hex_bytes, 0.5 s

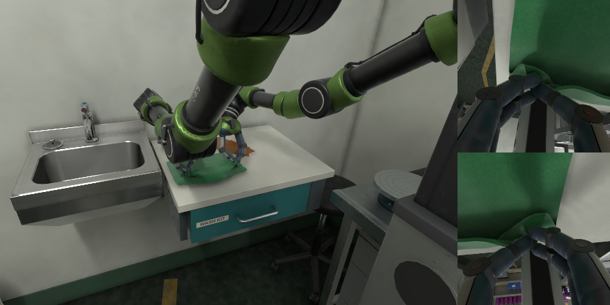R 41 468 862, 24 84 -48, 91 -2 41, 0, tips 0 -10 145, 12 3 146, -12 4 146. L -124 468 790, 26 85 -46, 83 5 56, 0, tips 0 9 145, 12 -2 147, -12 -4 146. Base. Camera 1337, 2 46 89, 100 -4 0

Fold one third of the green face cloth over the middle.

93A8097DE8A98A68AEFFF8007E78068008198038008217FB93D8337CF90782F9BFFFF80081B8188007DE8178007E380A800800800
